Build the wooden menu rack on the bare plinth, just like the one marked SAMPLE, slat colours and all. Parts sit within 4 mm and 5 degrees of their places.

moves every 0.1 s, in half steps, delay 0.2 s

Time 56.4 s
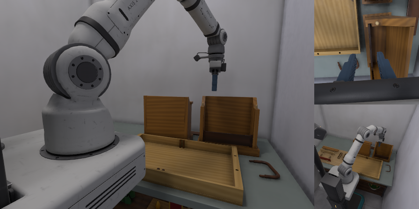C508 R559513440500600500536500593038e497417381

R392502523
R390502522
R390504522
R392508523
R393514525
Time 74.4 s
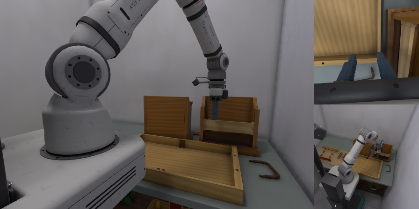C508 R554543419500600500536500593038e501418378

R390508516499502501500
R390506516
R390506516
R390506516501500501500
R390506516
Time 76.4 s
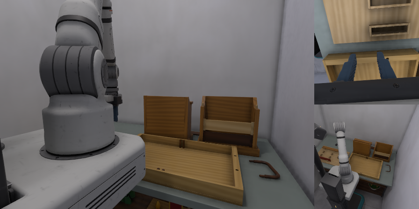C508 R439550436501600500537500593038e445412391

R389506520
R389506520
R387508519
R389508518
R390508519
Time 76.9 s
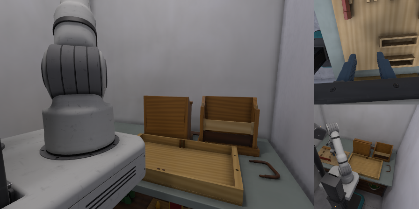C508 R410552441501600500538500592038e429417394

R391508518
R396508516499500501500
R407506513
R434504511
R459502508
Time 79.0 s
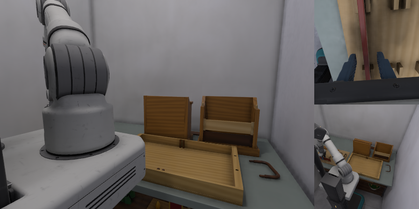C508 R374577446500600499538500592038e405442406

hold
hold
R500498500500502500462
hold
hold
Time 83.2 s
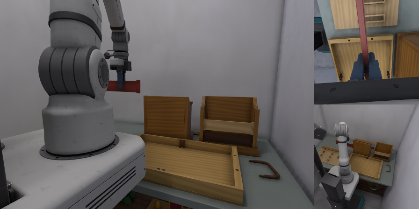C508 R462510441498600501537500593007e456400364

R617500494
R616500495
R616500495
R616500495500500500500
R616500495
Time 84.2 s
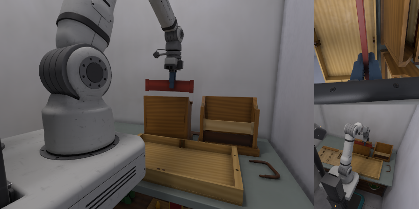C508 R522510438498600501537500593007e477405371

R616500495
R614500494
R614500494
R614502494
R616500492
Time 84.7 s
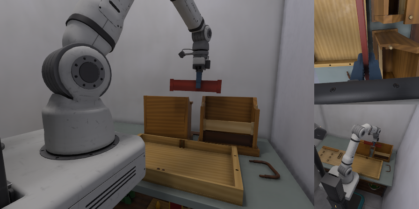C508 R552510436498600501536500593007e493413376

R614502494
R609504494
R597512494
R572526494
R544540498
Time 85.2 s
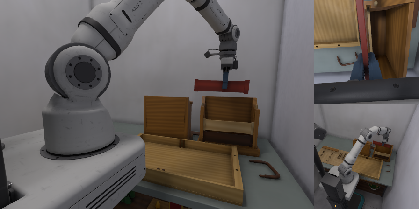C508 R580511434498600501536500593007e511426381

R520550500
R506552500500498500500
R501546499
R500534500500500500500
R499518499
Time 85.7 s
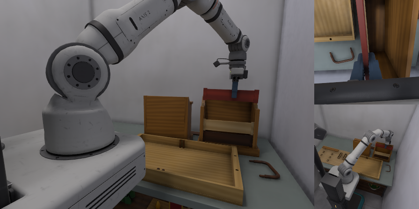C508 R587523434498600501535500594007e517433383

R497506500
hold
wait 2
R500502500
R499504501
R499506501
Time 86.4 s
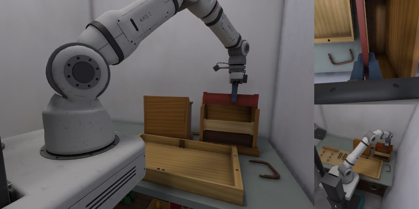C508 R586526434498600501536500593007e517433383

R497506503
R497506500
R499506499
R501506499
R501506499501500501500
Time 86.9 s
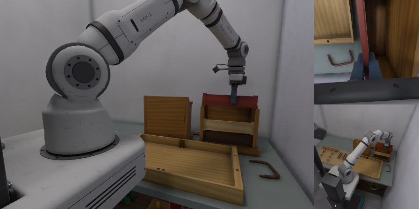C508 R586528434498600501536500593007e518434384

R503504500
R504502499500500500500
R506500497
R506500497
hold
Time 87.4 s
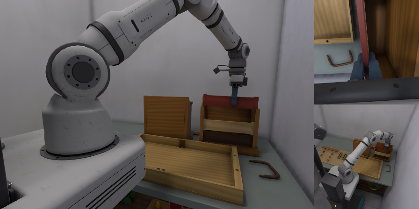C508 R587529434497600501536500593007e518435384

R500502500500500497500
R500504500499500496500
R500504500499500496500
hold
hold
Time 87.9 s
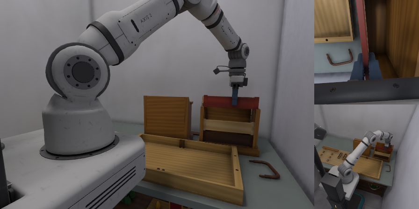C508 R587530434499600500536500593007e518435384

R500500500
hold
R500502500
R500508500
R497518500
R496530501
R496536501
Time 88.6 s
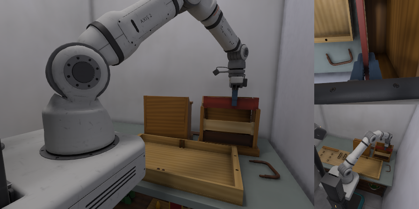C508 R587531434500600500536500593007e518435384

R497540500
R500538500
R500532500
R500524500
R500516500
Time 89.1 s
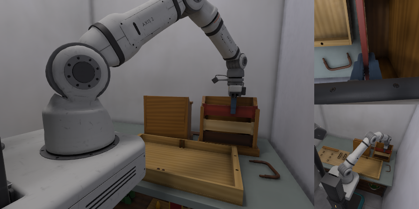C508 R586541434500600500536500593007e520439386

R500514500
hold
hold
R500504500
hold
R500500500500500500500
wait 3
R500500500500500500519
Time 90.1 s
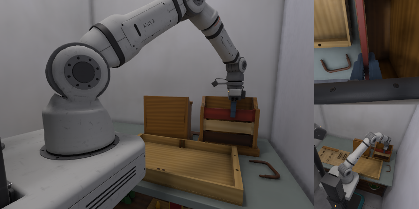C508 R587544434500600500536500593007e521440387

hold
hold
hold
hold
hold
R500488500
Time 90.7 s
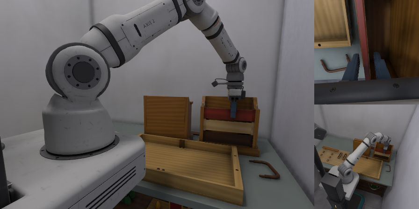C508 R587544434500600500536500593026e521440387

R500474500
R500446500
R499420499
R499400499
R496396501500500500540
R480412506
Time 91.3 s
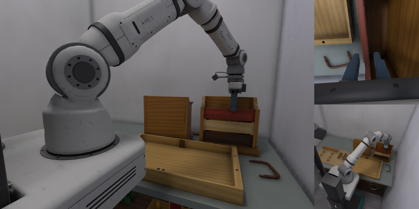C508 R586531434500600500536500593026e517433384

R459434513
R431462522
R410482530
R399494533
R395498534
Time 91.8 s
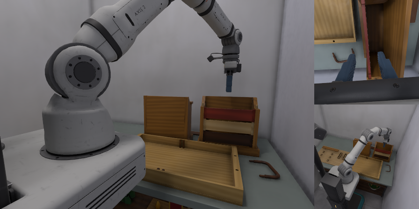C508 R576514438500600500536500593050e506423382

R393500533
R395500534
R395500534
R395500534500502503500
R395500534
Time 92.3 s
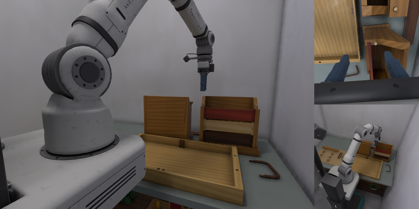C508 R549513447501600500536500593066e491415383

R395500534
R393500533500500500500
R393500533
R395500534
R395500534
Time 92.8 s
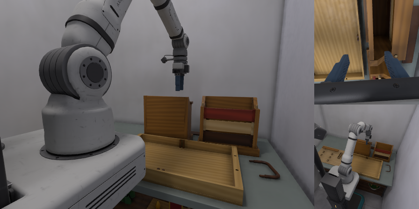C508 R521513455501600500537500593066e479411384

R395500534
R395500534
R395500534
R395500534
R395500534
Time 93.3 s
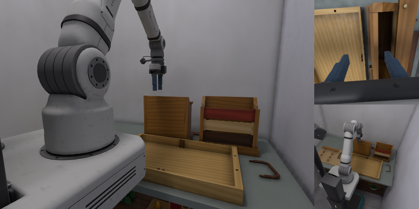C508 R493514464501600500537500593066e468410387

R395500534500502500500
R395500534
R393502533
R395502534500500503500
R395500534
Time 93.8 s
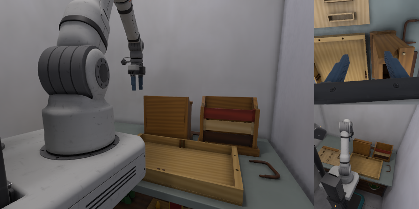C508 R465514473501600500537500593066e457412392

R395500534
R393500533
R393500536
R395500534
R395502534
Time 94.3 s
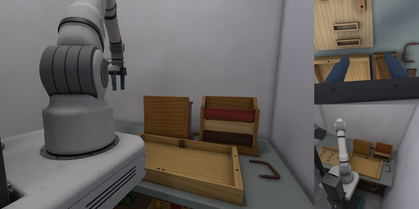C508 R438514482500600500538500593066e446418399

R395502534
R395502534
R395504534500502500500
R399516533
R407536530
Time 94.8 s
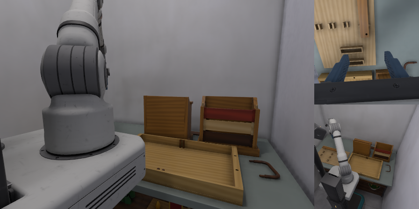C508 R410514491500600500538500593066e433428408

R430562524501500501500
R452584515
R476600508
R493608502
R500604500
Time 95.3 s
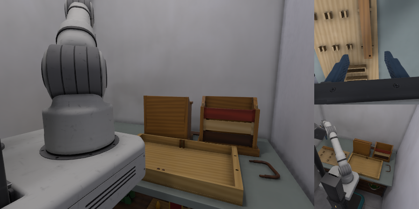C508 R391529497501600500538500592066e423442417

R501592499
R501566499
R501542499
R500518500
R500506500500502500500
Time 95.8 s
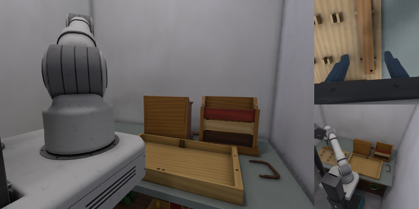C508 R391552498500600500538500592066e422450422

hold
hold
R500508500
R500522500
R501542499
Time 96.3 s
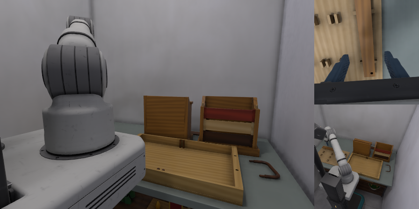C508 R391553498500600500539500592066e421451422

R501558499
R501570499
R501574499
R501572499
R501564499
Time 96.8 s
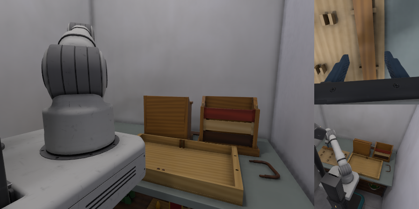C508 R391567497500600500539500592066e420460426

R501550499
R500538500
R500526500
R500520500
hold
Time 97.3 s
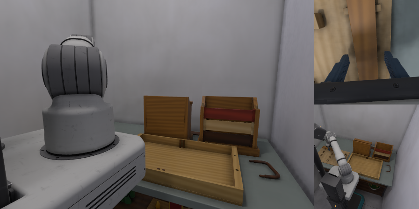C508 R391581497500600500539500592066e419468428

R500504500
hold
R500500500500500500460
R501500499500500500460
R501500499500500500460
